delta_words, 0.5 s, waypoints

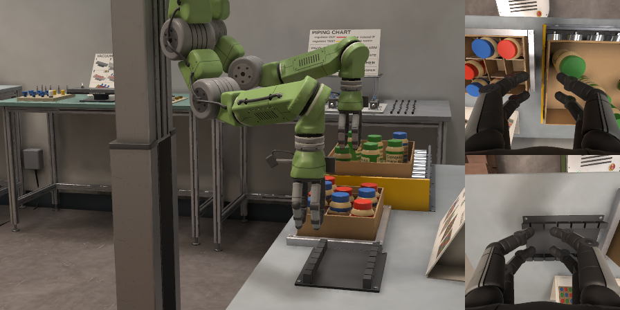R 154 412 1434, 0 100 -1, 26 0 97, 24, tips 19 -20 146, 18 20 146, -18 20 146, -18 -20 147. L 327 349 1993, 0 100 -1, 27 1 96, 44, tips 19 30 146, 18 -30 146, -18 -30 146, -18 30 146. Base. Camera 474, 0 19 98, 100 1 0

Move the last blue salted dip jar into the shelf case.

R right 0 tipaway 0 open 1t500500500i500500500m500500500r500500499 L right 111 up 10 away 160 tipaway 0 close 1t500500500i500500500m500500500r500500500 B500500500
